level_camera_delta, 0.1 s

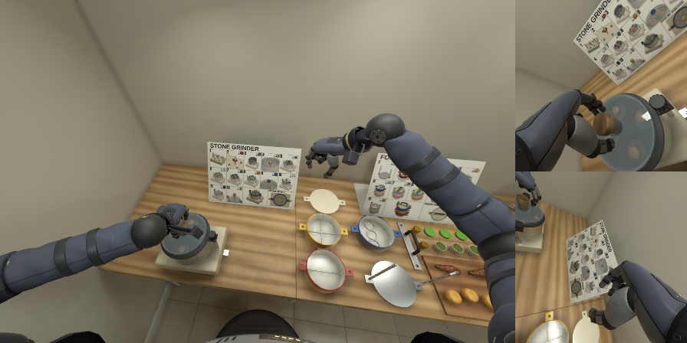R 191 452 405, 0 100 0, -72 0 69, 27, tips 14 18 124, 15 75 126, 6 44 74, -10 40 66, -22 40 60. L -261 609 290, -17 98 0, -3 0 -100, 51, tips 15 -15 125, 24 -81 126, 6 -80 126, -10 -41 62, -22 -40 56. Base. Head 0 49. Camera 828, 0 75 66, 100 0 0

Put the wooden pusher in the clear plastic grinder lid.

R500500500500500500501t499499500i500500500m500500500r500500500l500500499 L500498500500500500515t500508499i500493499m500493500r500501504l501501504 B500500500 E499500
